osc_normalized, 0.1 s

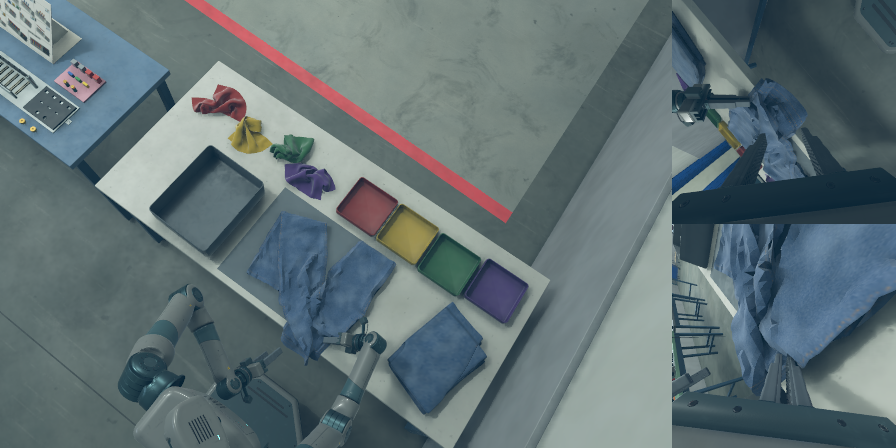R 534 -94 822, -28 61 -74, 31 -67 -67, 8. L 356 51 904, 72 -12 -69, -54 53 -65, 63. Base. Camera 273 -190 2976, 30 16 -94, 58 -81 5

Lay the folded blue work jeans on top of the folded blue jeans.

[0.000, 0.000, 0.000, 0.000, 0.000, 0.000, 0.85, -0.001, 0.022, -0.030, -0.099, -0.037, 0.049, -0.05, 0.000, 0.000, 0.000]
